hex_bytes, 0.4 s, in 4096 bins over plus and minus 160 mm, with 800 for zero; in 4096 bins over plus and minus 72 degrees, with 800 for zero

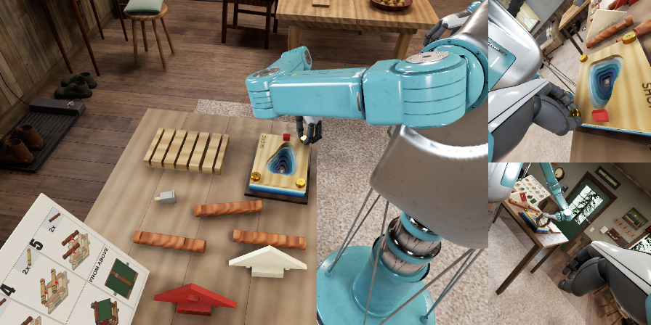R 629 545 1051, -34 94 -4, -93 -34 -11, 12, tips 16 33 125, 21 60 126, 4 60 125. L 186 679 761, 1 100 1, -48 0 88, 13, tips 19 -33 123, 24 -62 125, 4 -60 124. Base. Camera 748, 0 72 69, 100 -1 0

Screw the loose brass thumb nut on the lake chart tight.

800800800800800800E218008008008008008008008008008008008008018048B5FFF7E781980F8008008008027F080F800800800
